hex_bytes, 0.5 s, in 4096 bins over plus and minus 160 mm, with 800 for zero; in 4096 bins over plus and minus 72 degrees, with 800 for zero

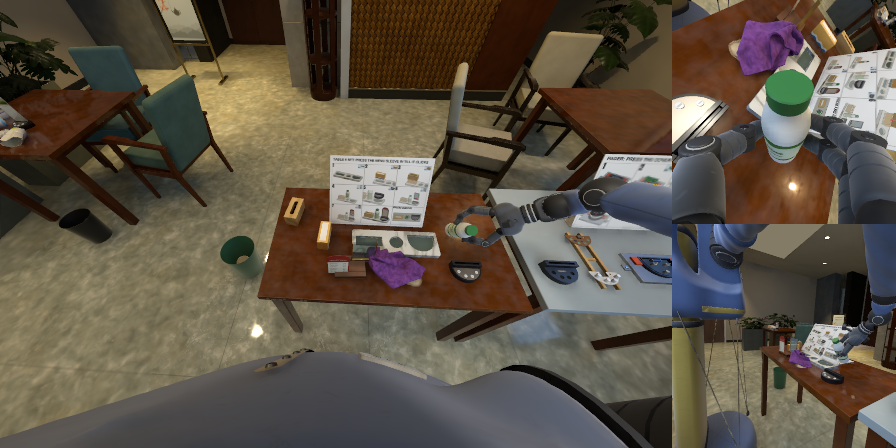R 472 685 481, -68 71 18, -34 -53 78, 48, tips 0 -35 176, 15 35 178, -15 35 178. Base. Camera 1588, -1 80 60, 100 1 0

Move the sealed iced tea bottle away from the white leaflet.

6988717FF7FC845A9BC86800800800800800800800800800800800800
